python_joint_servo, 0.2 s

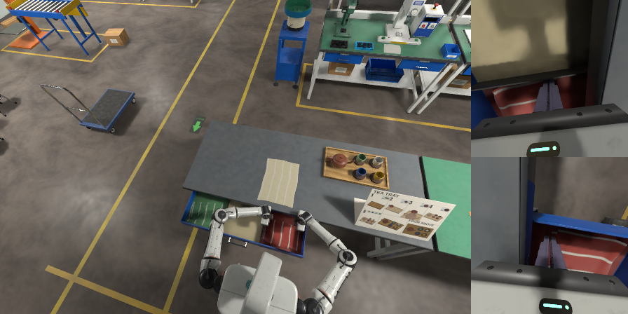R joints 80 35 -104 82 -96 63 -40, 527 -183 694, 8 8 -99, -100 1 -8, 5. L joints 86 12 -114 76 -88 57 -26, 502 18 695, 5 -13 -99, 100 0 5, 3. Torso joints 283. Base. Camera 88 20 2284, 48 20 -85, 26 -96 -8
right.servo_j([1.401, 0.613, -1.819, 1.437, -1.672, 1.098, -0.707])
right.gripper.move(0.005)
left.servo_j([1.495, 0.212, -1.982, 1.331, -1.530, 1.001, -0.453])
left.gripper.move(0.003)
torso.move(0.283)
base.move(0.000, 0.000, 0.000)

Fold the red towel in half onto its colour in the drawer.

right.servo_j([1.398, 0.613, -1.821, 1.434, -1.674, 1.096, -0.708])
right.gripper.move(0.008)
left.servo_j([1.492, 0.217, -1.987, 1.331, -1.533, 1.002, -0.458])
left.gripper.move(0.006)
